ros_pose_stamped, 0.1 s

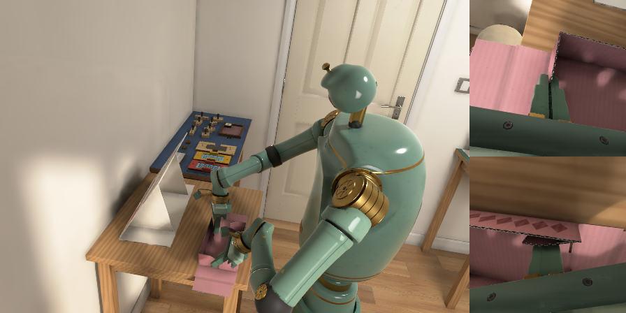R 450 -77 20, 0 17 -98, 28 -95 -17, 0. L 418 97 26, 65 0 -76, 0 -100 0, 1. Base. Camera 291 999 910, 10 -88 -46, -98 -15 9
right_pose: {position: {x: 0.4496, y: -0.0771, z: 0.0202}, orientation: {x: -0.986, y: -0.141, z: -0.011, w: 0.087}}
right_gripper: {position: 0.0000}
left_pose: {position: {x: 0.4183, y: 0.0974, z: 0.0260}, orientation: {x: 0.939, y: 0.001, z: 0.343, w: 0.002}}
left_gripper: {position: 0.0012}
base: {forward: 0.0000, left: 0.0000, turn_left: 0.000}

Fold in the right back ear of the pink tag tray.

right_pose: {position: {x: 0.4577, y: -0.0718, z: 0.0209}, orientation: {x: -0.992, y: -0.093, z: -0.008, w: 0.086}}
right_gripper: {position: 0.0001}
left_pose: {position: {x: 0.4185, y: 0.0981, z: 0.0236}, orientation: {x: 0.940, y: 0.002, z: 0.342, w: 0.001}}
left_gripper: {position: 0.0001}
